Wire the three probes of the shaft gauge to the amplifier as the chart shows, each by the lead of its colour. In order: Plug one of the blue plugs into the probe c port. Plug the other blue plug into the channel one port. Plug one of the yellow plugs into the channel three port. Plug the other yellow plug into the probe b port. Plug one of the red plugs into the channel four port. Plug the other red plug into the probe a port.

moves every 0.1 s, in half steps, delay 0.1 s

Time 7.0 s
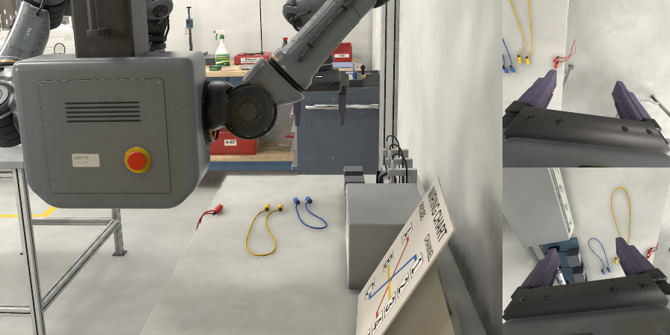C516 R538589654500600500401500512094e557504581 L435582705500600500401500512094e381513653

hold
R500494500 L500494500
R500482500e500482500 L500482500e500482500
R500466500e502464501 L500466500e499464502
R502454501e500454500 L500454503e500454500
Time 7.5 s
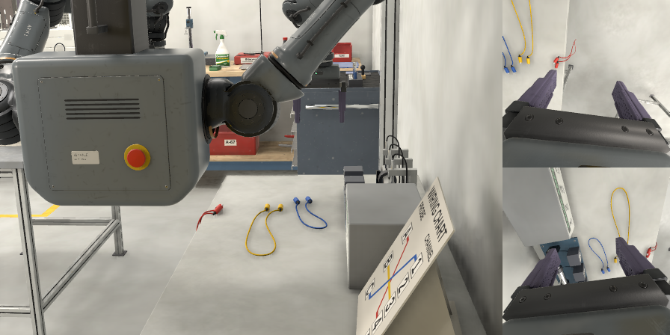C516 R538585654500600500401500512094e557500581 L435578705500600500401500512094e381509653

R500448500e497454498 L500448500e502454497
R500450500e497456498 L500450500e502456497
R500458500e500458500 L500458500e500460500
R500460500e500460500 L500462500e500460500
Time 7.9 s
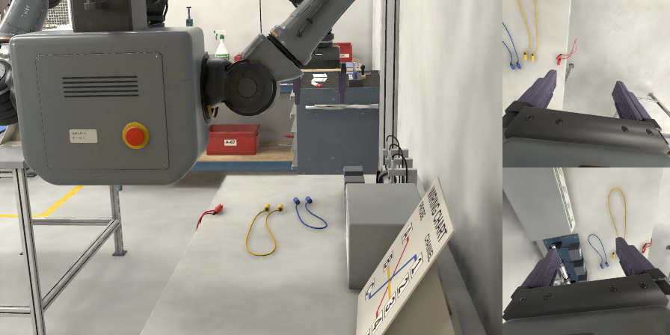C516 R538574654500600500401500512094e557490581 L435567705500600500401500512094e382499653

R500466500e502462501 L500466500e499462502
R500478500e505470504 L500478500e496470505
hold
hold
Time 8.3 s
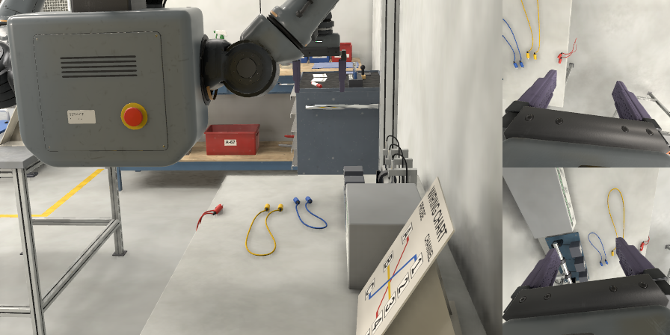C516 R538569654500600500401500512094e558484582 L435562705500600500401500512094e381493654

hold
hold
hold
B504500500
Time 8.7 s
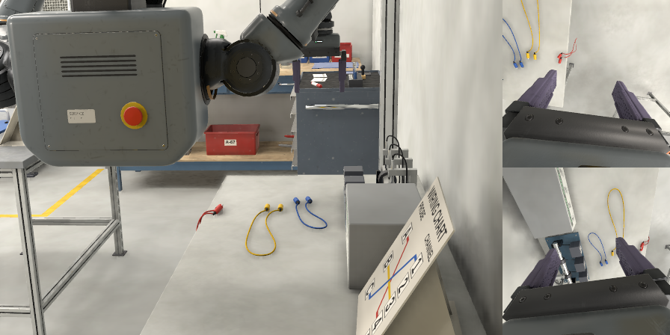C516 R538569654500600500401500512094e558484582 L435563705500600500401500512094e381493653

B515500500
B530501500
B540501501
B539501501
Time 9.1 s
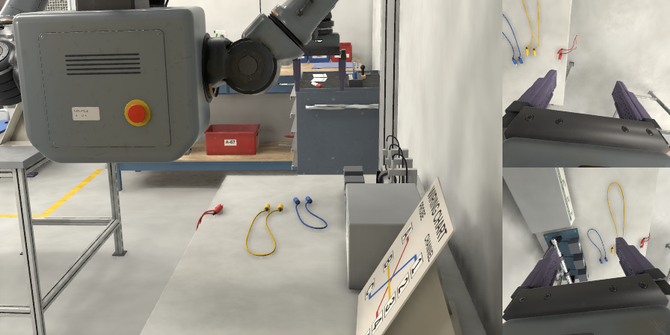C516 R539569665500600500401500512094e559484593 L436562716500600500401500512094e382493665

B528501500
B512501499
B501500495
B498500487
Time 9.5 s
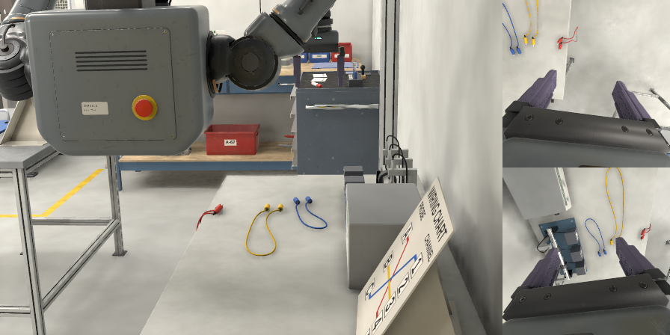C516 R540569672500600500401500512094e559484600 L437562724500600500401500512094e384493673

B498500477
B499500468
B500500460
B501500452
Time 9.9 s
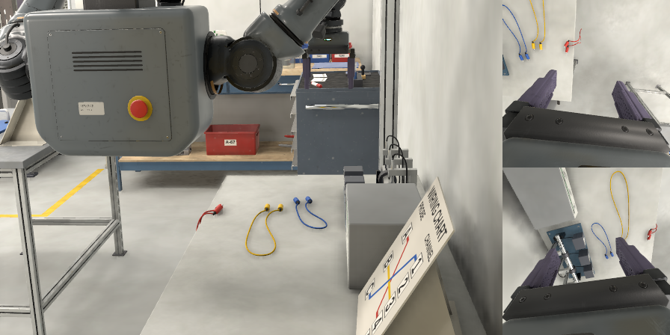C516 R548569661500600500402500522094e560484588 L450562723500600500402500522094e392493677

B501500445
R500500500 B500500439
B500500433
B500500428
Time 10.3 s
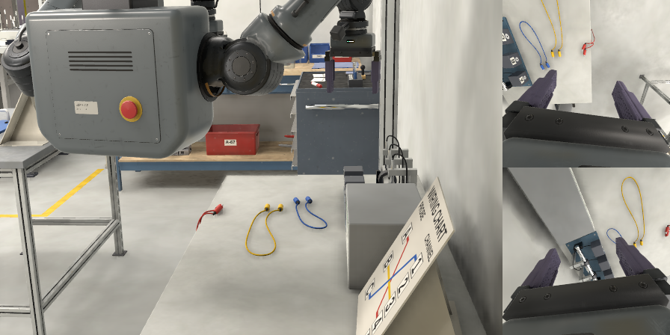C516 R560569640500600500408500539094e558484565 L475562718500600500408500539094e409493684

B500500426
B500500423
B500500421
B500500420
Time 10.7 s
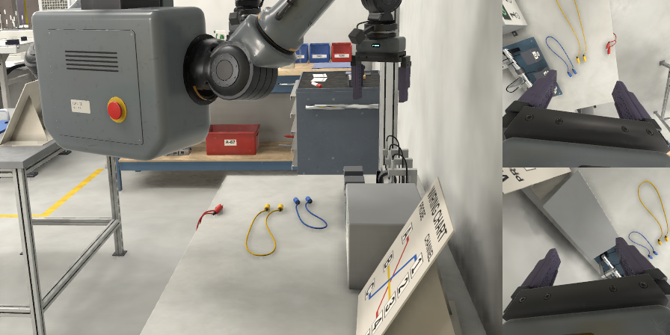C516 R569569609500600500420500560094e550484537 L505562705500600500420500560094e433493688

B500500420
B500500422
B500500424
B500500428
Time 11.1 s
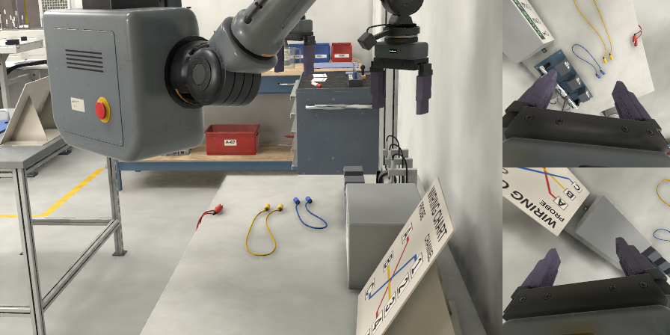C516 R571569577500600500437500577094e534484512 L532562686500600500437500577094e457493686

B500500433
B500500438
B500500444
B500500451
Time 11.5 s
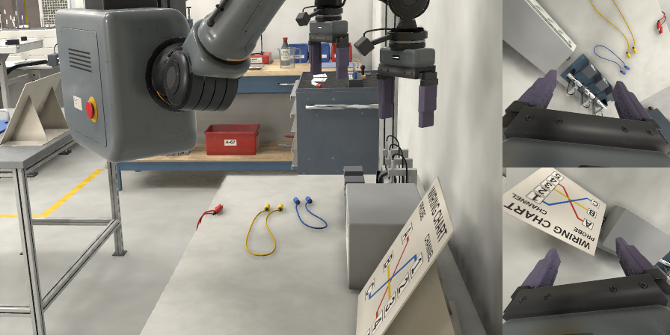C516 R566569551500600500453500588094e518484494 L549562665500600500453500588094e476493680

B500500459
B500500467
B500500476
B500500485
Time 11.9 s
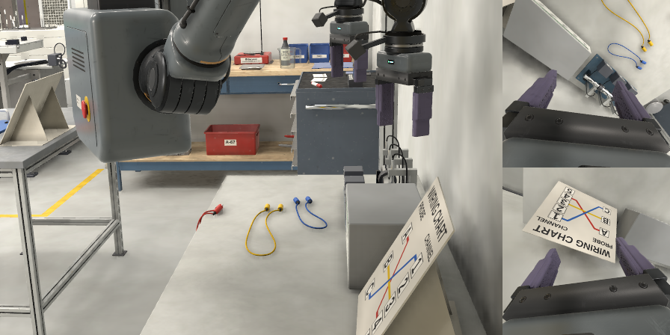C516 R562569538500600500463500593094e508484486 L557562653500600500463500593094e486493675

B500500493
hold
hold
E501500
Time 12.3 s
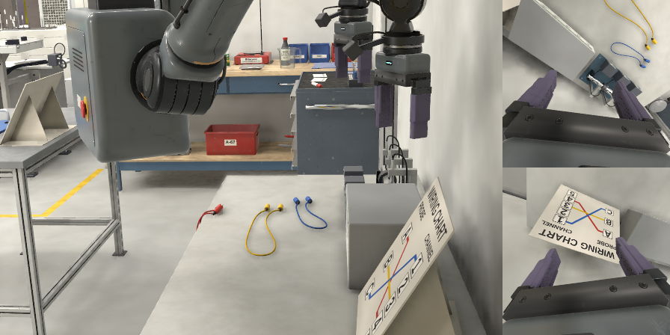C516 R561569536500600500464500593094e507484486 L558562652500600500464500593094e487493675

E512500
E533500
E563501
E593501
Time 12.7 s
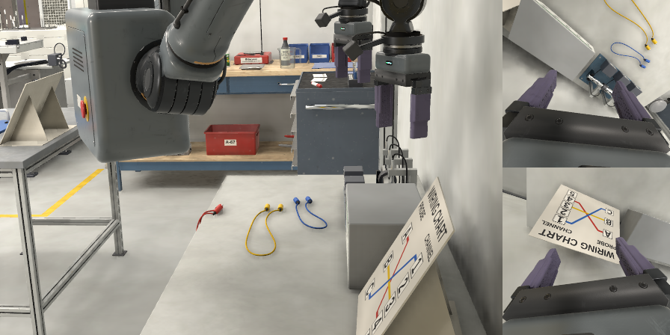C516 R561569536500600500464500593094e507484486 L558562652500600500464500593094e487493675

E619501
E640501
E654501
E660501
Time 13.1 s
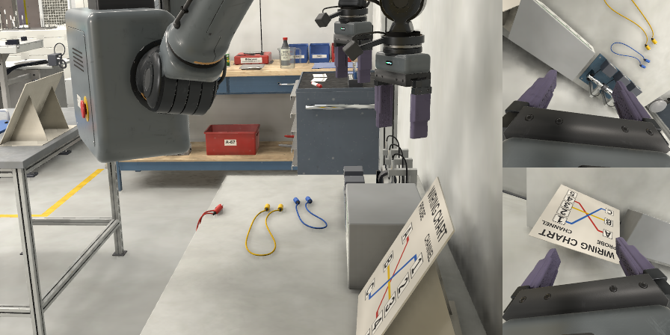C516 R561569536500600500464500593094e507484486 L558562652500600500464500593094e487493675

E657501
E647501
E629501
E604501
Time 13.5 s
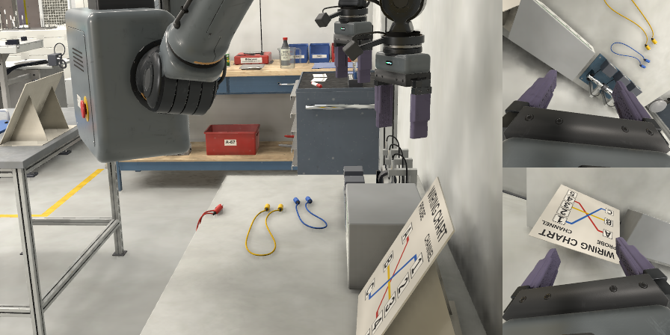C516 R561569536500600500464500593094e507484486 L558562652500600500464500593094e487493675

E574501
hold
hold
hold
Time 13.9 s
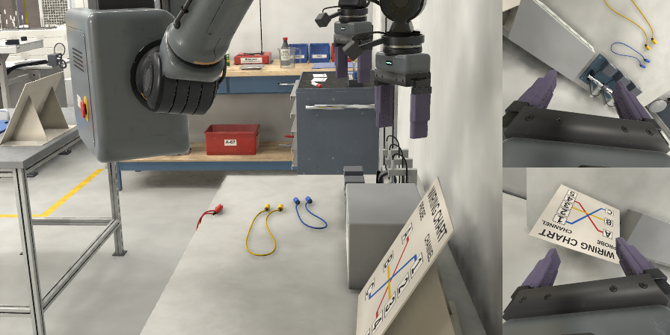C516 R561569536500600500464500593094e507484486 L558562652500600500464500593094e487493675

hold
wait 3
R500498500 L500498500
R500488500e500488500 L500488500e500488500
R500472500e500472500 L500472500e500472500
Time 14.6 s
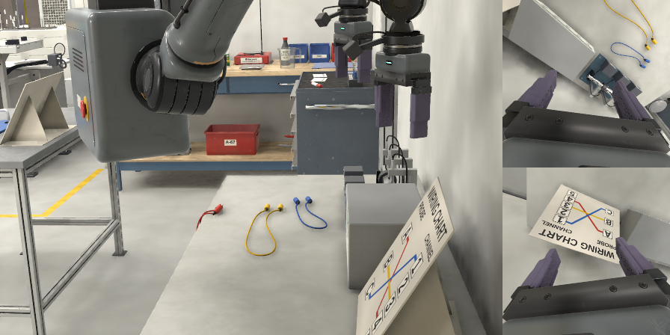C516 R561568536500600500464500593094e506483486 L557561652500600500464500593094e487492675

R500458500e500460500 L502458499e499460498
R500452500e498456501 L500454500e499456496
R500454500e498458501 L500454500e499458498
R500464500e502462499 L500464500e501462502
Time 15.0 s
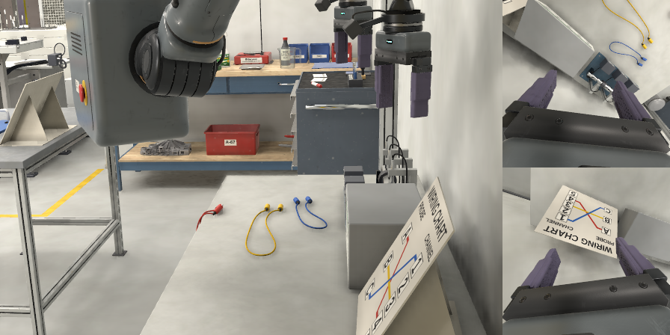C516 R561558536500600500464500593094e506474486 L558551652500600500464500593094e487483674

R500480500e504472499 L500480500e502472506
hold
hold
hold
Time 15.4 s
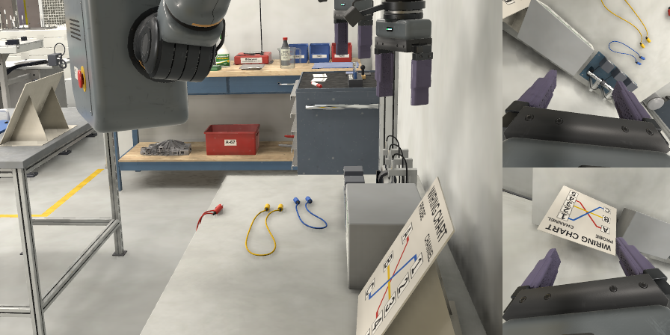C516 R561556536500600500464500593094e507470485 L558549652500600500464500593094e487479675

hold
hold
L496510506501502497500e492496514
L489526515500504496500e482494531
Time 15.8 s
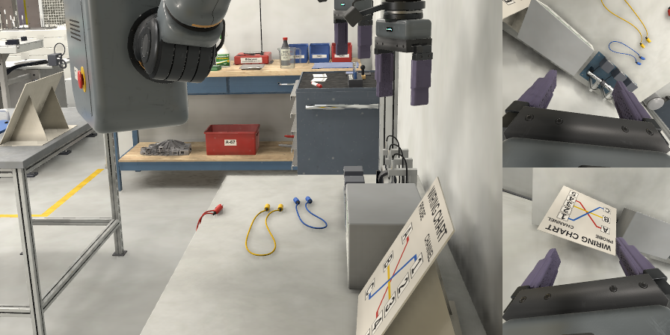C516 R561555536500600500464500593094e507470485 L557550652501600501464500593094e486479676

L483542522500504496500e473494541
L479554528502506493500e472502550
L476564533503508490500
L474570538502508489500
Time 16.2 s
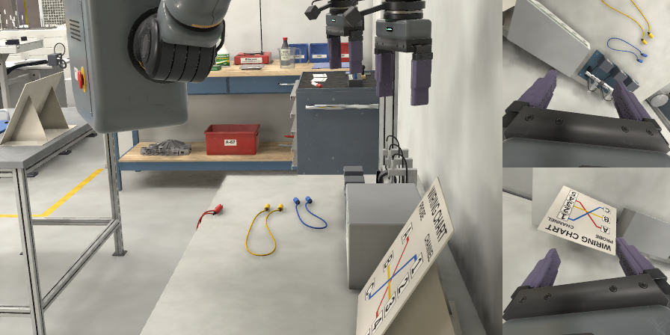C516 R561555536500600500464500593094e506471485 L553561658506600502469500595094e481480687

L474572538500508489500
L474572538501508491500
L474572538503508490500
L474572538502508489500e476548561
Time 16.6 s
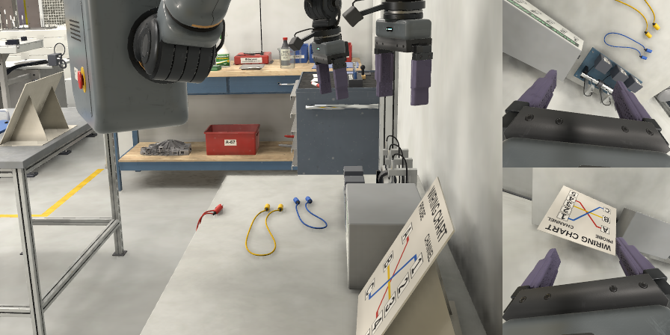C516 R561555536500600500464500593094e506471485 L547578667514599503475501597094e475488701

L472572539502510489500e475556561
L471570537503510490500
L471570537503508490500
L473572536502508489500
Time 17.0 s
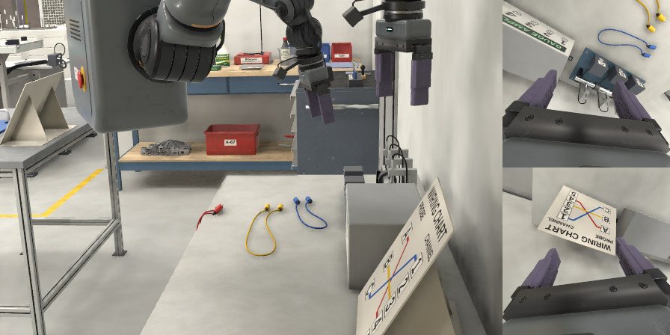C516 R561555536500600500464500593094e506470485 L541594675522598503482501598094e469499713

L473572536502508489500e465564548
L473572536503508490500e459574550
L473572536503508490500e460560539
L473570536502508489500
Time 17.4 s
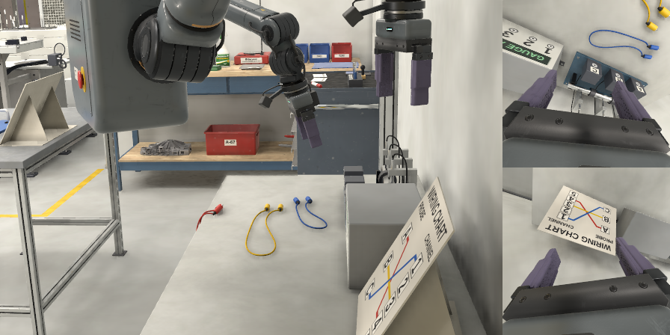C516 R561555536500600500464500593094e506471485 L535610683530595503488500599094e461513722

L475566535501508491500
L476562531501508491500e456554526
L482548524502506493500e461550522
L485532517500504496500e473528513
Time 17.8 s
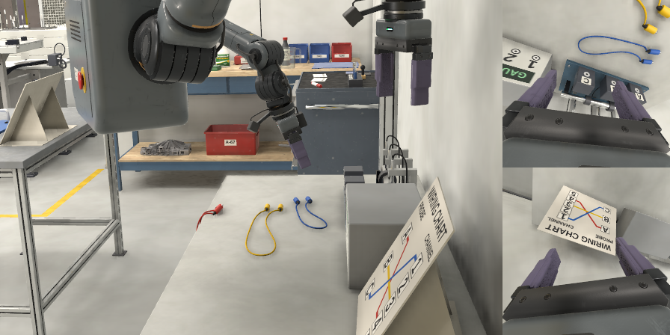C516 R561555536500600500464500593094e507470485 L529623690536593502494500600094e452523728

L495514508e487510505
hold
hold
hold
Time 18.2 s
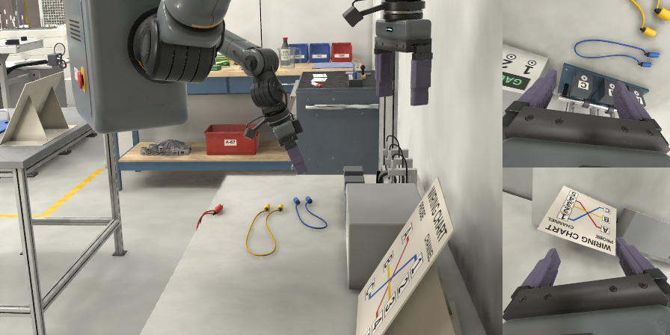C516 R561555536500600500464500593094e506470486 L529625691537593502494500600094e450525729

L501506508500494500500
L502516516502488499500
L503524525502484499500
L506530532500478500500
